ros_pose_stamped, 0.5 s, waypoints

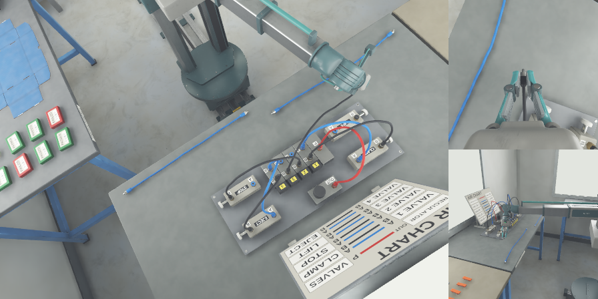R 832 289 64, -9 53 -84, 91 39 15, 12. Base. Camera 1158 -243 1066, -36 1 -93, 51 84 -19
pose: {position: {x: 0.8317, y: 0.2893, z: 0.0642}, orientation: {x: -0.511, y: -0.812, z: -0.210, w: 0.189}}
gripper: {position: 0.0116}
base: {forward: 0.0000, left: 0.0000, turn_left: 0.000}

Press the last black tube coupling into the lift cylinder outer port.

pose: {position: {x: 0.8365, y: 0.2811, z: 0.0695}, orientation: {x: -0.479, y: -0.848, z: -0.185, w: 0.132}}
gripper: {position: 0.0066}
base: {forward: 0.0001, left: 0.0000, turn_left: 0.000}
